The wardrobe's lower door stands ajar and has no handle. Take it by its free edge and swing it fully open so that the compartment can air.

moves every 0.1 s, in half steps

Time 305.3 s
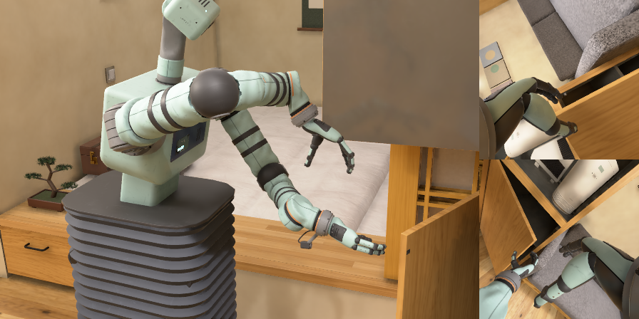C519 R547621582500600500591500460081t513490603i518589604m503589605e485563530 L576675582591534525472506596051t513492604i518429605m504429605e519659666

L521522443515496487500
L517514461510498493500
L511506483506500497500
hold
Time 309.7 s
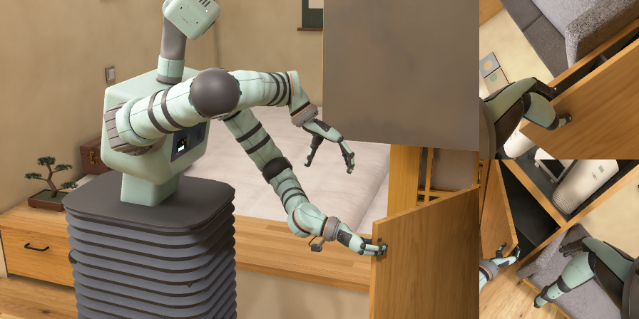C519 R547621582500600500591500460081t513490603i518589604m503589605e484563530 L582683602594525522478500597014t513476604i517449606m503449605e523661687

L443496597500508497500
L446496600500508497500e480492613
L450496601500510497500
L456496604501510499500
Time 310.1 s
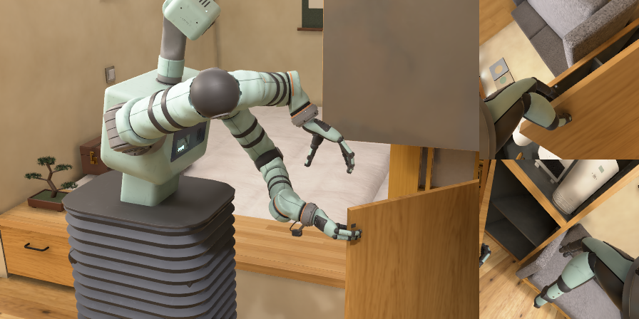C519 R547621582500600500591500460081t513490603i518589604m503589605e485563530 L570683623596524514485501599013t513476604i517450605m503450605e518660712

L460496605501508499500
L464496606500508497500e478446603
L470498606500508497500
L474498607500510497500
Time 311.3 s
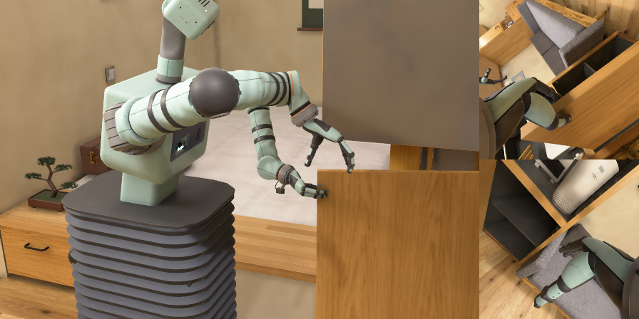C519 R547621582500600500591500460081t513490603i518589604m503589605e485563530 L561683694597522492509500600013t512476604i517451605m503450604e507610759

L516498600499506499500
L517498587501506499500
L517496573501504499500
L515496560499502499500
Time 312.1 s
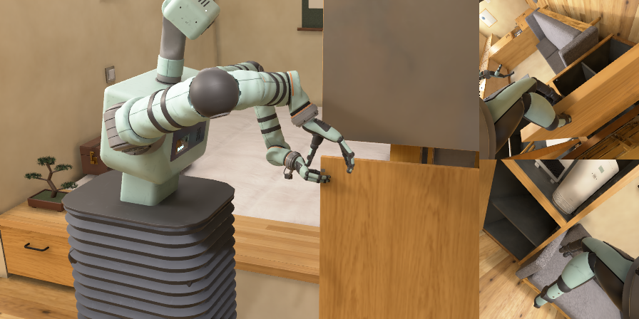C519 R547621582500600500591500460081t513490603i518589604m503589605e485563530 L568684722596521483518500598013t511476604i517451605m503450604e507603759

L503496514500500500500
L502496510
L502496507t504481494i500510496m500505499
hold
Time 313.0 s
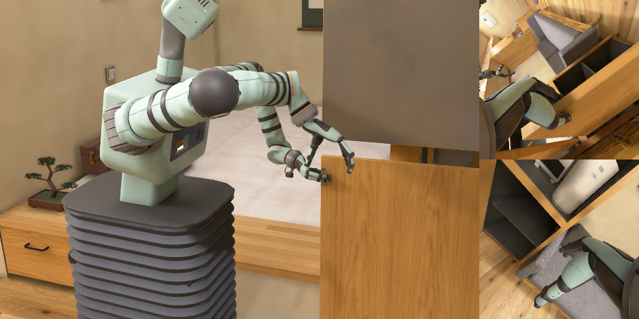C519 R547621582500600500591500460081t513490603i518589604m503589605e485563530 L568683724596522482518501598014t512475604i518448605m504447606e507603759

L496498504t500501500i500499500m499499500
L493498504t500502500i500499500m500499500
L486496506501496499500t500503500i500499500m500499500
L476496508501492499500t500506500i500495499m500496499
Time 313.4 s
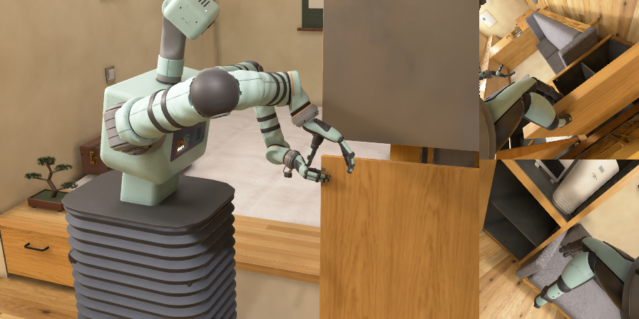C519 R547621583500600500591500460081t513490603i518589604m503589605e485563530 L567684726596521483517500599020t512476604i518444606m503444606e507602760

L458496510500488500500t500511500i500489499m501490499
L444494511500486500500t501515500i499482498m501486498
L429492500500482500500t501517500i499482499m501483499
L419490487499478499500t501518500i500484500m500483500
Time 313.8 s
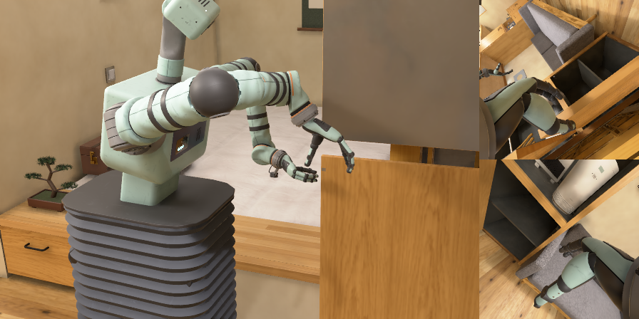C519 R547621583500600500591500460081t513490603i518589604m503589605e485563530 L555683728597522494506500600049t513491604i518428605m503430605e503599761

L420490466499476499500t500518499i500485500m500483500e483502506
L427490449500476500500t500514499i500488500m500486501
L443490444500478500500m500491500
L457492444501482499500
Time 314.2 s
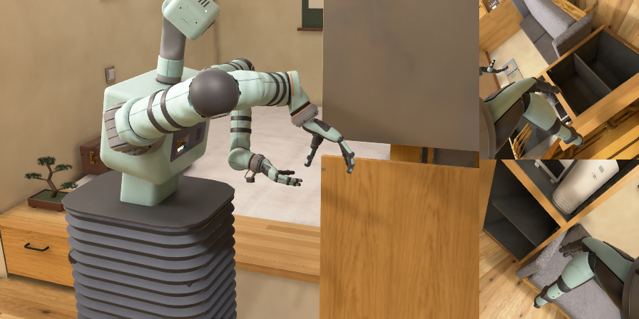C519 R547621582500600500591500460081t513490603i518589604m503589605e485563530 L540682719597522512487500599081t513510604i518412604m503412606e499601762

L469494452500486500500i500499500
L479494464499490499500
L488496481
hold
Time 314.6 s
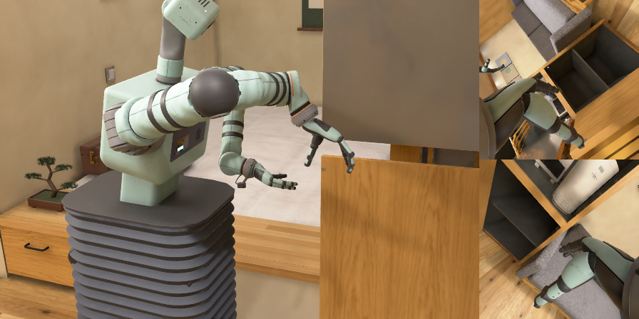C519 R547621582500600500591500460081t513490603i518589604m503589605e485563530 L535681711596521520479500598081t513510603i518411604m503410605e494607763

hold
hold
hold
hold
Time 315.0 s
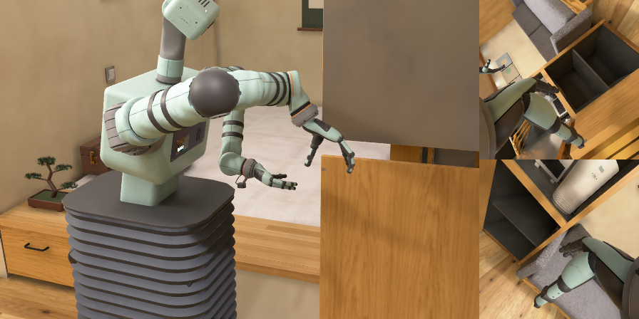C519 R547621583500600500591500460081t513490603i518589604m503589605e485563530 L535681711596521520480500598081t513510603i518411604m503410605e494607763

hold
hold
hold
hold
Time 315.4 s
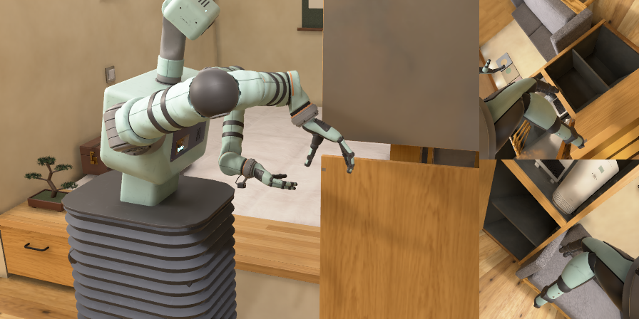C519 R547621582500600500591500460081t513490603i518589604m503589605e485563530 L535681711596521520480500598081t513510603i518411604m503410605e494607763

hold
hold
hold
hold
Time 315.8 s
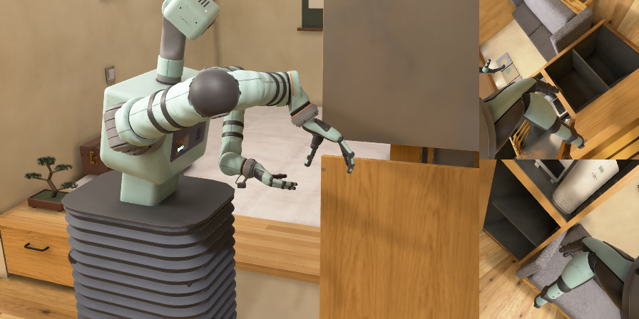C519 R547621582500600500591500460081t513490603i518589604m503589605e485563530 L535681711596521520480500598081t513510603i518411604m503410605e494607763

done
